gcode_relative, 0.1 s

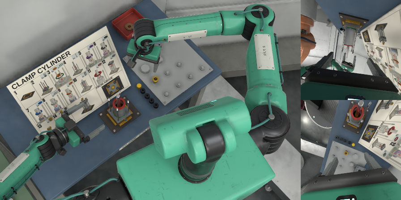R 544 -119 198, 0 0 -100, 71 71 0, 85. L 464 134 138, 26 -94 -21, 96 26 0, 110. Base. Camera -90 230 1436, 36 -22 -91, -46 -89 4

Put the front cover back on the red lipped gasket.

T1 G91 G1 X9.3 Y-13.8 Z-1.9 A0.0 B0.1 C4.0 S85.4
T2 G91 G1 X0.0 Y-0.4 Z0.0
